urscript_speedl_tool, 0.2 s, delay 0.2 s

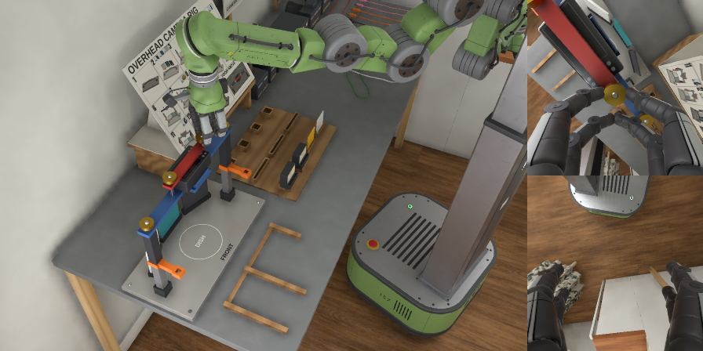R 800 1063 1473, 0 100 0, -84 0 55, 126, tips 18 -74 147, 18 74 147, -18 74 147, -18 -74 147. L -119 809 877, 0 100 0, -43 0 90, 22, tips 19 19 146, 18 -20 147, -18 -6 142, -18 6 142. Base. Camera 1133, 0 73 68, 100 0 0

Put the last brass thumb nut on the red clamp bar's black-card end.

speedl(in_tool([0.000, 0.000, 0.000, 0.00, 0.00, 0.00]), a=5) # right
rq_move(0) # right
set_thumb([0.000, 0.000, 0.000]) # right
set_index([0.000, 0.000, 0.000]) # right
set_middle([0.000, 0.000, 0.000]) # right
set_ring([0.000, 0.000, 0.000]) # right
speedl(in_tool([-0.002, 0.000, 0.000, 0.00, 0.00, 0.05]), a=5) # left
rq_move(199) # left
set_thumb([0.000, 0.010, 0.001]) # left
set_index([0.000, -0.010, 0.001]) # left
set_middle([0.000, -0.009, 0.001]) # left
set_ring([0.000, 0.010, 0.001]) # left
set_base([0.000, 0.000, 0.00])
